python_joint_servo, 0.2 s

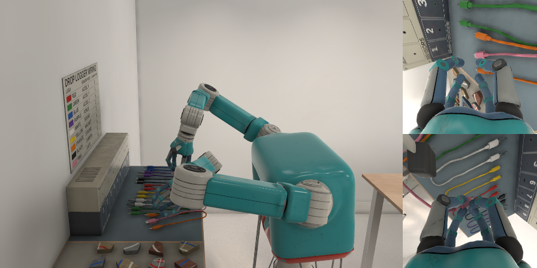R joints 117 56 -81 117 -80 89 -29, 431 -141 122, 28 -10 -95, 38 -90 20, 8, tips 0 -16 122, 6 0 117, 0 5 116, -17 0 122. L joints 105 31 -82 118 -126 101 -19, 478 39 60, 74 11 -66, -35 -77 -53, 33, tips 0 23 123, 23 0 123, 0 -23 123, -23 0 123. Torso joints 278. Base. Camera 379 1142 650, -3 -96 -29, -100 3 2
right.servo_j([2.042, 0.979, -1.409, 2.039, -1.401, 1.553, -0.508])
right.gripper.move(0.008)
right.move_thumb(0.000, -0.016, 0.122)
right.move_index(0.006, 0.000, 0.117)
right.move_middle(0.000, 0.005, 0.116)
right.move_ring(-0.017, 0.000, 0.122)
left.servo_j([1.841, 0.540, -1.435, 2.051, -2.204, 1.762, -0.330])
left.gripper.move(0.033)
left.move_thumb(0.000, 0.023, 0.123)
left.move_index(0.023, 0.000, 0.123)
left.move_middle(0.000, -0.023, 0.123)
left.move_ring(-0.023, 0.000, 0.123)
torso.move(0.278)
base.move(0.000, 0.000, 0.000)

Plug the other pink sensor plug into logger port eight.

right.servo_j([2.042, 0.981, -1.415, 2.031, -1.381, 1.553, -0.495])
right.gripper.move(0.000)
right.move_thumb(-0.001, -0.003, 0.115)
right.move_index(-0.003, 0.000, 0.111)
right.move_middle(0.000, -0.002, 0.112)
right.move_ring(0.007, 0.006, 0.106)
left.servo_j([1.931, 0.527, -1.497, 2.013, -2.073, 1.784, -0.182])
left.move_thumb(0.000, 0.024, 0.123)
left.move_ring(-0.024, 0.000, 0.123)
